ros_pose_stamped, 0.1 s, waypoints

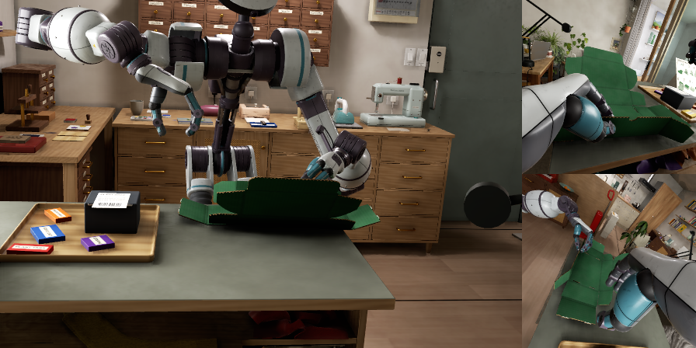R 671 -297 1093, 5 10 -99, 40 91 11, 55, tips 22 21 153, 30 96 155, 6 96 154. L 656 44 920, 4 -78 -63, -96 14 -24, 0, tips 20 -51 153, 28 -68 154, 6 -68 154. Base. Camera 2173 -510 1361, -93 27 -24, 27 96 6
right_pose: {position: {x: 0.6714, y: -0.2974, z: 1.0927}, orientation: {x: 0.205, y: 0.977, z: 0.055, w: 0.013}}
right_gripper: {position: 0.0547}
right_thumb: {thumb_x: 0.0217, thumb_y: 0.0206, thumb_z: 0.1530}
right_index: {index_x: 0.0296, index_y: 0.0957, index_z: 0.1545}
right_middle: {middle_x: 0.0060, middle_y: 0.0957, middle_z: 0.1542}
left_pose: {position: {x: 0.6559, y: 0.0439, z: 0.9200}, orientation: {x: 0.549, y: -0.716, z: 0.356, w: 0.243}}
left_gripper: {position: 0.0000}
left_thumb: {thumb_x: 0.0205, thumb_y: -0.0507, thumb_z: 0.1527}
left_index: {index_x: 0.0281, index_y: -0.0676, index_z: 0.1541}
left_middle: {middle_x: 0.0058, middle_y: -0.0676, middle_z: 0.1541}
base: {forward: 0.0000, left: 0.0000, turn_left: 0.000}

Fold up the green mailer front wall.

right_pose: {position: {x: 0.6718, y: -0.2974, z: 1.0924}, orientation: {x: 0.205, y: 0.977, z: 0.054, w: 0.013}}
right_gripper: {position: 0.0554}
right_thumb: {thumb_x: 0.0217, thumb_y: 0.0210, thumb_z: 0.1533}
right_index: {index_x: 0.0296, index_y: 0.0959, index_z: 0.1545}
right_middle: {middle_x: 0.0059, middle_y: 0.0961, middle_z: 0.1542}
left_pose: {position: {x: 0.6543, y: 0.0431, z: 0.9150}, orientation: {x: 0.549, y: -0.715, z: 0.358, w: 0.242}}
left_thumb: {thumb_x: 0.0263, thumb_y: -0.0848, thumb_z: 0.1364}
left_index: {index_x: 0.0288, index_y: -0.0464, index_z: 0.1447}
left_middle: {middle_x: 0.0066, middle_y: -0.0567, middle_z: 0.1486}
base: {forward: -0.0001, left: 0.0005, turn_left: 0.001}
